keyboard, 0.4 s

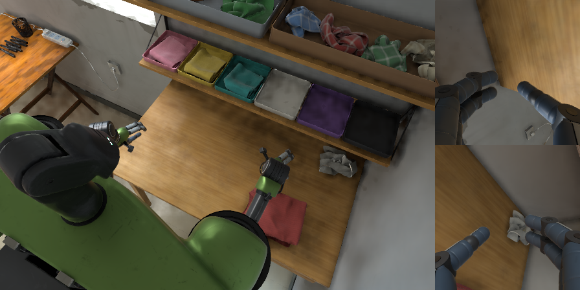R 280 1020 537, 54 52 66, 65 -76 7, 43, tips 0 -31 145, 12 29 146, -12 30 146. L -331 1045 676, 53 57 63, -53 80 -28, 24, tips 0 21 145, 12 -20 146, -12 -20 147. Base. Camera 2017, 1 86 50, 100 -1 0

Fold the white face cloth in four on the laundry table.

R> d37 f37 s15 i5 e11 j12
